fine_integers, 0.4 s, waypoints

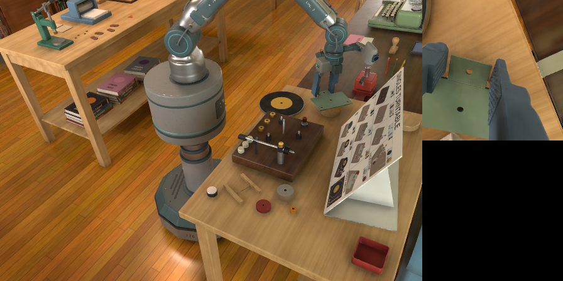R 615 -24 48, 0 0 -100, 89 45 0, 51. Base. Camera 540 -1332 876, -25 73 -63, 97 24 -10
61452,-2421,4790,-16520,-26696,-53,5064,0,0,0

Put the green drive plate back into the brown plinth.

61141,-2578,4604,-16531,-26759,61,3501,-3,-5,0
